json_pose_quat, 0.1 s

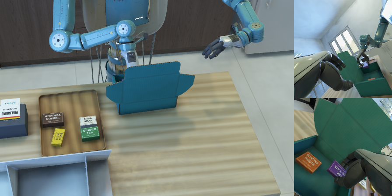R 451 -40 911, 0 0 -100, 100 -1 0, 35, tips 15 21 124, 20 72 125, 3 72 125. L 456 275 1008, 4 -71 -71, -38 64 -67, 47, tips 15 -15 125, 21 -78 126, 4 -78 125. Base. Camera 1735 -355 2222, -66 19 -73, 23 97 5
{"right": {"position": [0.451, -0.040, 0.911], "rotation": [0.000, -0.711, -0.703, -0.002], "gripper": 0.035, "thumb": [0.015, 0.021, 0.124], "index": [0.020, 0.072, 0.125], "middle": [0.003, 0.072, 0.125]}, "left": {"position": [0.456, 0.275, 1.008], "rotation": [0.056, 0.187, -0.904, 0.379], "gripper": 0.047, "thumb": [0.015, -0.015, 0.125], "index": [0.021, -0.078, 0.126], "middle": [0.004, -0.078, 0.125]}, "base": [0.000, 0.000, 0.000]}

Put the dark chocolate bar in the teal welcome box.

{"right": {"position": [0.452, -0.041, 0.901], "rotation": [0.000, -0.711, -0.704, -0.001], "gripper": 0.021, "thumb": [0.019, 0.062, 0.108], "index": [0.020, 0.044, 0.115], "middle": [0.004, 0.056, 0.120]}, "left": {"thumb": [0.015, -0.015, 0.124], "index": [0.021, -0.078, 0.125]}}
